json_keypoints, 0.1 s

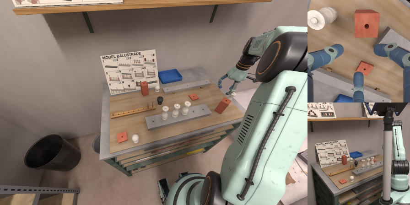R 417 -370 189, -1 0 -100, -5 100 0, 54, tips 0 -35 147, 30 17 146, -31 17 147. Base. Head -14 50. Camera 47 192 646, 62 -16 -77, -24 -97 0
{"arm": {"points": [417.4, -370.5, 308.8, 418.2, -406.8, 188.6, 414.9, -333.2, 188.9], "thumb": [0.0, -34.6, 146.9], "index": [30.1, 17.1, 146.4], "middle": [-30.7, 17.3, 146.5]}, "base": [0.0, 0.0, 0.000], "head": [-0.244, 0.872]}

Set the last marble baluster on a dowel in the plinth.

{"arm": {"points": [419.8, -419.0, 301.3, 423.3, -455.5, 181.2, 416.7, -382.1, 181.3], "index": [30.5, 17.6, 147.1], "middle": [-30.8, 17.2, 146.5]}, "base": [0.2, 0.0, 0.000], "head": [-0.244, 0.873]}
